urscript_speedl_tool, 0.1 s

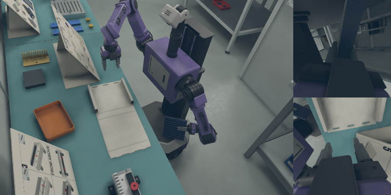R -108 852 951, 0 100 0, -93 0 -37, 61. L 388 1460 1000, -94 28 21, -32 -44 -84, 28. Base. Camera 1820, 7 75 66, 100 -10 0

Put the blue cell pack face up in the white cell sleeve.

speedl(in_tool([0.000, 0.000, 0.000, 0.00, 0.00, 0.00]), a=5) # right
rq_move(91) # right
speedl(in_tool([0.017, 0.036, -0.001, -0.10, 0.01, 0.58]), a=5) # left
rq_move(205) # left
set_base([0.000, 0.000, 0.00])
